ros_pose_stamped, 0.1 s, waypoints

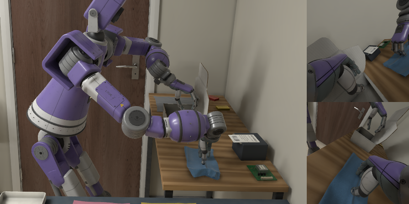R 542 -96 27, 0 0 -100, -16 99 0, 39, tips 15 20 124, 21 74 125, 4 74 125, -13 75 121. L 450 160 143, 25 0 -97, -97 1 -25, 34, tips 15 -22 124, 21 -71 125, 4 -71 125, -13 -72 122. Base. Camera 539 -1510 748, -14 93 -33, 98 17 6
right_pose: {position: {x: 0.5424, y: -0.0957, z: 0.0273}, orientation: {x: 0.081, y: -0.997, z: 0.002, w: 0.000}}
right_gripper: {position: 0.0394}
right_thumb: {thumb_x: 0.0151, thumb_y: 0.0196, thumb_z: 0.1242}
right_index: {index_x: 0.0207, index_y: 0.0742, index_z: 0.1250}
right_middle: {middle_x: 0.0037, middle_y: 0.0738, middle_z: 0.1250}
right_ring: {ring_x: -0.0125, ring_y: 0.0749, ring_z: 0.1212}
left_pose: {position: {x: 0.4505, y: 0.1601, z: 0.1425}, orientation: {x: -0.698, y: 0.705, z: -0.090, w: 0.090}}
left_gripper: {position: 0.0337}
left_thumb: {thumb_x: 0.0153, thumb_y: -0.0224, thumb_z: 0.1240}
left_index: {index_x: 0.0209, index_y: -0.0708, index_z: 0.1252}
left_middle: {middle_x: 0.0042, middle_y: -0.0714, middle_z: 0.1251}
left_ring: {ring_x: -0.0127, ring_y: -0.0719, ring_z: 0.1220}
base: {forward: 0.0000, left: 0.0000, turn_left: 0.000}

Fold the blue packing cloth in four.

right_pose: {position: {x: 0.5424, y: -0.0957, z: 0.0213}, orientation: {x: 0.081, y: -0.997, z: 0.002, w: 0.001}}
right_gripper: {position: 0.0401}
right_index: {index_x: 0.0206, index_y: 0.0742, index_z: 0.1250}
right_middle: {middle_x: 0.0040, middle_y: 0.0733, middle_z: 0.1255}
right_ring: {ring_x: -0.0122, ring_y: 0.0740, ring_z: 0.1219}
left_pose: {position: {x: 0.4507, y: 0.1603, z: 0.1418}, orientation: {x: -0.698, y: 0.705, z: -0.090, w: 0.090}}
left_gripper: {position: 0.0330}
left_index: {index_x: 0.0209, index_y: -0.0690, index_z: 0.1252}
left_middle: {middle_x: 0.0042, middle_y: -0.0715, middle_z: 0.1251}
left_ring: {ring_x: -0.0128, ring_y: -0.0720, ring_z: 0.1220}
base: {forward: -0.0002, left: 0.0001, turn_left: 0.000}
